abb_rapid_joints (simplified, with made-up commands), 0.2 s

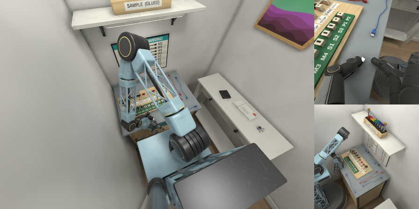R joints -10 59 34 140 -84 71 -68, 378 68 31, 18 -68 -71, -97 -25 0, 26, tips 0 -26 176, 30 122 159, 0 23 178, -30 125 157. Torso joints 612. Base. Camera 5 177 900, 50 -20 -84, -37 -93 0
MoveAbsJ [-9.7,59.2,34.2,139.9,-84.2,71.3,-68.1], v10, fine, tool0;
g_MoveTo 25.9;
Set_thumb [0.0,-26.3,175.8];
Set_index [30.3,122.1,159.3];
Set_middle [0.0,22.9,177.7];
Set_ring [-30.3,124.7,157.0];
Set_torso [612.4];
Set_base [0.0,0.0,0.0];

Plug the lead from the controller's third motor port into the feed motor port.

MoveAbsJ [-9.1,59.1,34.5,139.0,-82.6,71.1,-69.1], v20, fine, tool0;
g_MoveTo 25.6;
Set_thumb [0.0,-26.1,175.8];
Set_index [30.3,125.7,155.8];
Set_middle [0.0,23.2,177.8];
Set_ring [-30.3,123.8,156.9];
Set_base [0.1,0.0,0.0];
